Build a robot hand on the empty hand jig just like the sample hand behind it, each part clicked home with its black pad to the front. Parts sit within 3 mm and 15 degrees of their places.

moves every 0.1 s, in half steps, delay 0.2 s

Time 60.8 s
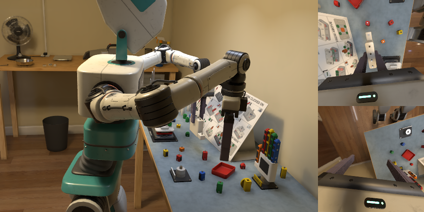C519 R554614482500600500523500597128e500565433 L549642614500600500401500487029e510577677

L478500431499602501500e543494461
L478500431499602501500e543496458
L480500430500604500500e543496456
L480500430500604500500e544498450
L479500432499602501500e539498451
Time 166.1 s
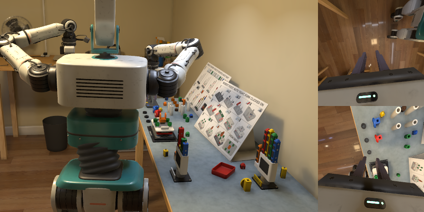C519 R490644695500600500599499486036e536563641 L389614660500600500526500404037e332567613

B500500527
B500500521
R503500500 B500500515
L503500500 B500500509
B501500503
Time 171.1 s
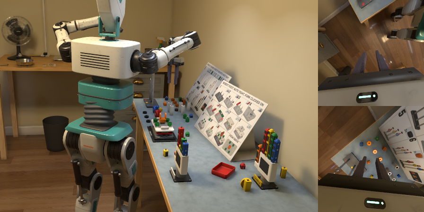C519 R527644783500600500583500444036e546563711 L421614795500600500482500402037e351567779

hold
R512508511500514500500
R526516523500532500500
R538526536500548500500
R546532545500560500500
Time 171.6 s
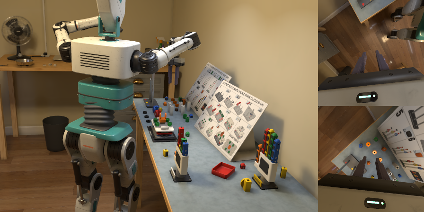C519 R530645785500600500576500435036e545565713 L421614795500600500482500402037e351567779

R554544548500564500500
R554556548501558499500
R536566534501538499500
R518568516501516499500
R507554507
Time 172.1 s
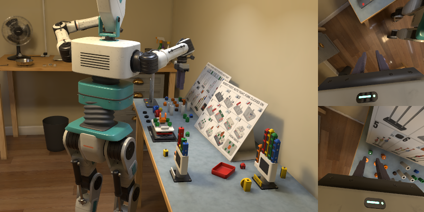C519 R542659796499600499535499406036e538577723 L421614795500600500482500402037e351567779

R503536503
R501518501501500499500
hold
hold
hold
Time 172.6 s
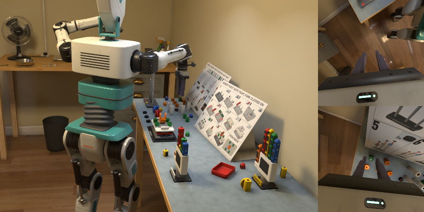C519 R543667797500600500533500406036e537582725 L421614795500600500482500402037e351567779

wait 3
R499512499500502500500
R496524498500504500500
R496528498
R499526499
R500526500
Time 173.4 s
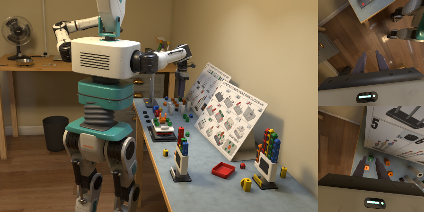C519 R543670797500600500531500405036e537584725 L421614795500600500482500402037e351567779

R500524500
R500514500
R500506500
hold
R500500500501500499464
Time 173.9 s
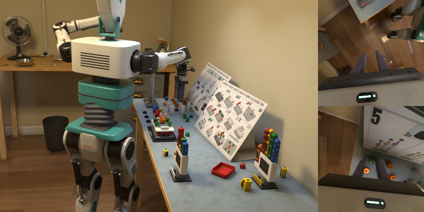C519 R542676797500600500531500405036e536587725 L421614795500600500482500402037e351567779

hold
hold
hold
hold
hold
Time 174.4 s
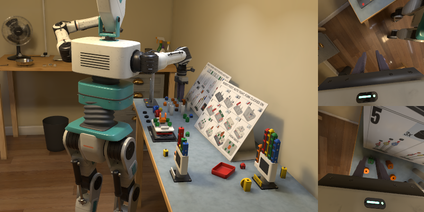C519 R543676797501600500531500405021e537587725 L421614795500600500482500402037e351567779

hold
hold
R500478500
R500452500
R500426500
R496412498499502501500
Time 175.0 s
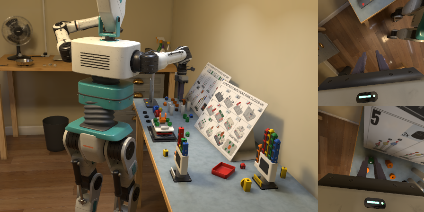C519 R543671797501600501531500405021e537584724 L421614795500600500482500402037e351567779

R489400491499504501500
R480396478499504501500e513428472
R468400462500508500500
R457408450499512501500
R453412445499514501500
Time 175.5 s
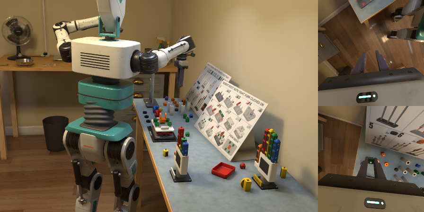C519 R538645792501600501527501404021e541566717 L421614795500600500482500402037e351567779

R450414445499514501500
R449414444499512501500
R450416445499512501500
R456422451497512503500
R464434457496508501500
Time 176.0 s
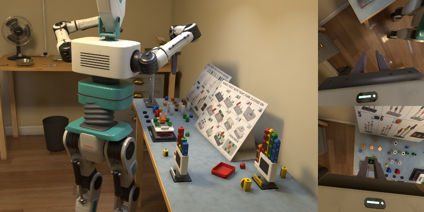C519 R525621777501600502515501401021e545550704 L421614795500600500482500402037e351567779

R473452470497504500500
R483470481
R491486490499502501500
hold
hold
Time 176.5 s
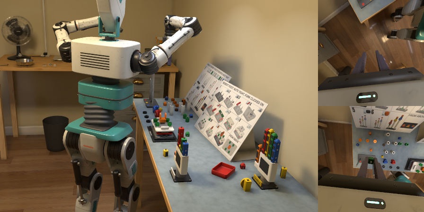C519 R519609770501600500511500401021e544544699 L421614795500600500482500402037e351567779

hold
B500500501
B497500506
B492500515
B486500526
R497498500 B480499537
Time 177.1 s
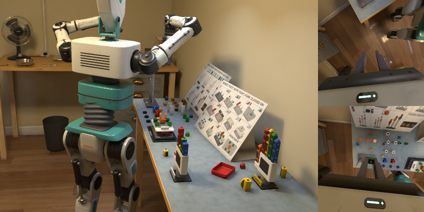C519 R517609771500600500512500401021e543544700 L419614794499600500483500401037e348567776

L496500498 B475499547
R497498500 B471499556
B467498563
B463497569
L500498497 B461497573
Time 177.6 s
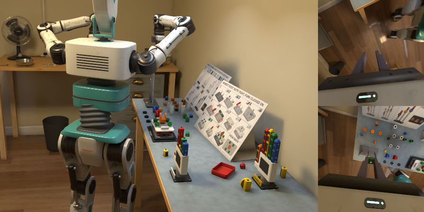C519 R495609772500600500529499404021e531544708 L395614778500600500500500400037e326567745

B460497576
R499500501 B459497578
B459497578
R501500499501498501500 B460497577
R501500499 B462498573
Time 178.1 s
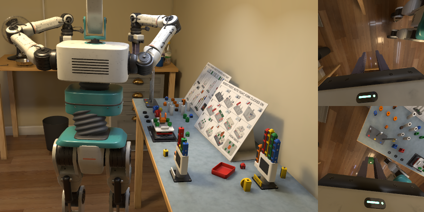C519 R459609765501600500555499416021e512544714 L361614743500600500529500404037e305567690

B465498568
B468498562
B471498554
L501500501 B476499545
B481499536
